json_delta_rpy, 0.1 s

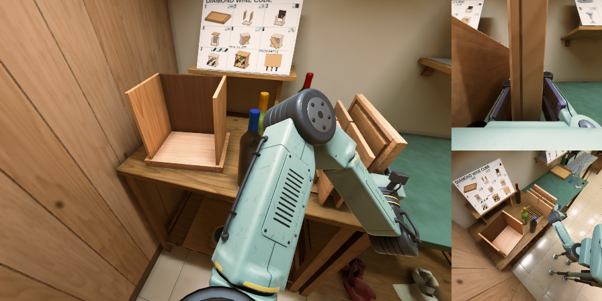R 596 -496 171, 89 -37 26, -38 -93 -2, 22. Base. Camera 241 -10 507, 78 -9 -63, -11 -99 0

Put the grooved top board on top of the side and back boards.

{"arm": {"position": {"x": -0.5, "y": -0.5, "z": 6.1}, "rotation": {"roll": 0.5, "pitch": 0.9, "yaw": 0.1}, "grip": 0.00}}
